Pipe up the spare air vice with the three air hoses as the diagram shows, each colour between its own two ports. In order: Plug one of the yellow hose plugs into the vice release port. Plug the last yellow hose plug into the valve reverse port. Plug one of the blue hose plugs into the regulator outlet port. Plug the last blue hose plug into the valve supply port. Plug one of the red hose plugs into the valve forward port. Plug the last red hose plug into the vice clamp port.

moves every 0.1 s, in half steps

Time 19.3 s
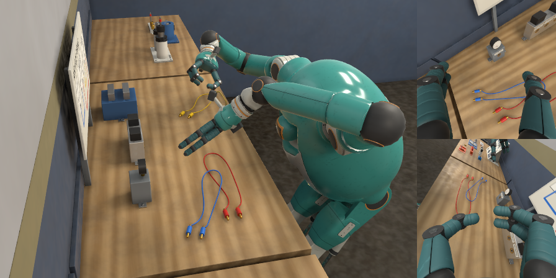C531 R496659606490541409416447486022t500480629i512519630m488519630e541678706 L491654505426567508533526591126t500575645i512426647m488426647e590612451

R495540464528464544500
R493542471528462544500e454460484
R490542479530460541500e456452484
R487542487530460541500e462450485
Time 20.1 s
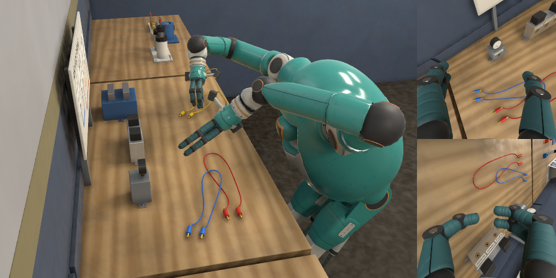C531 R490678601501578437491438423022t500480629i512519630m488519630e524658700 L491654505426566508533526591126t500575645i512426647m488426647e590612451

R477534530529458533500e491446493
R475530536529460531500e495450494
R474524545529462527500e500452496 Le500498502
R473518551528464525500e504454496
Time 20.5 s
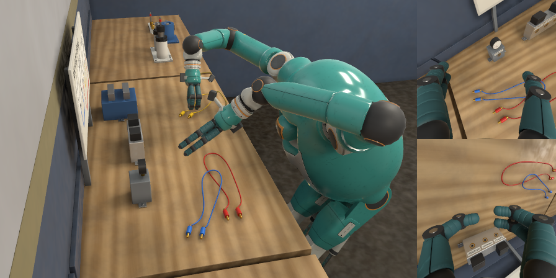C531 R485684608500588453523455414022t500480629i512519630m488519630e523647699 L491654505426567508533526591126t500575645i512426647m488426647e590611451

R475518555528466521500e508458499
R475512557526466520500e512462503
R478510560524468516500e514466503
R482508560523470512500e514468503
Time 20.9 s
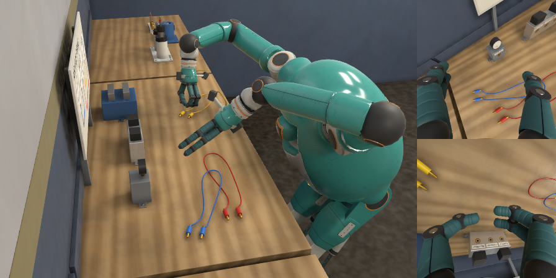C531 R479688623496596472552479418022t500480629i512519630m488519630e526639699 L491654505426567508533526591126t500575645i512426647m488426647e590612451

R484506560521474510500e516474504
R487504557519474508500e516478504
R489504557519476506500e517484506
R491502553516480504500e514486505
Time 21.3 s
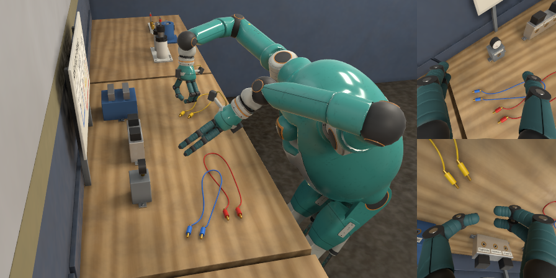C531 R477688636494599485568493427022t500480629i512519630m488519630e529634700 L491654505426567508533526591126t500575645i512426647m488426647e590612451

R495502549512482503500e516486504
R498502542510482501500e514490505
R498500538510484501500e513492505
R499502534508488501500e510494503
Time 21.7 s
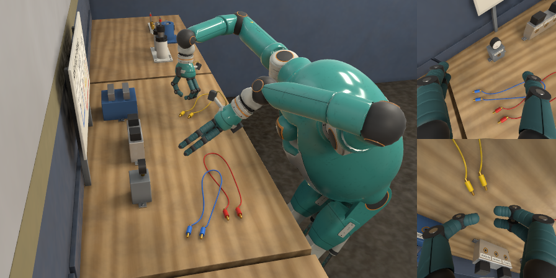C531 R476689645494600492577499436022t500480629i512519630m488519630e533632702 L491654505426566508533526591126t500575645i512426647m488426647e590612451

R501502528506490499500e510494503
R500502522506492499500
R500500516504494500500
R501502512502496500500
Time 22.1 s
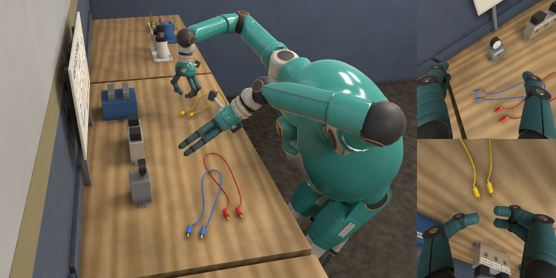C531 R476689650495600495580501440022t500480629i512519630m488519630e534631702 L491654505426567508533526591126t500575645i512426647m488426647e590612451

R501500506502498500500
hold
hold
hold
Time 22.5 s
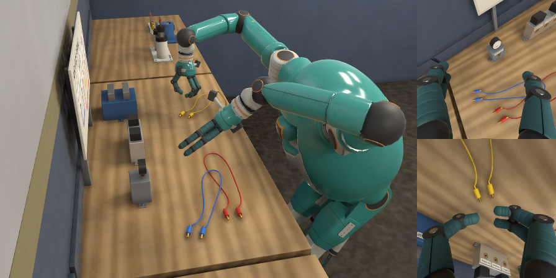C531 R476689650495600496580501441022t500480629i512519630m488519630e535631702 L491654505426567508533526591126t500575645i512426647m488426647e590612451

R494512503502490498500
R489524507502480498500
R483536512504470498500
R479542512506464495500
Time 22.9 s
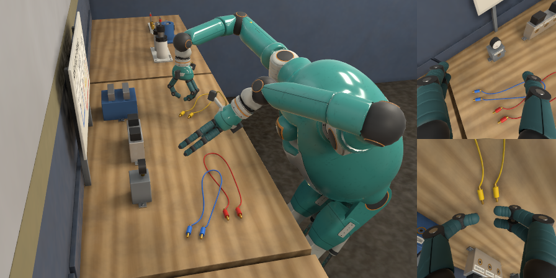C531 R474694652497600497588501452022t500480629i512519630m488519630e533632702 L491654505426567508533526591126t500575645i512426647m488426647e590612451

R483546510506468495500
R487540507504478498500
R492524505502488500500
hold
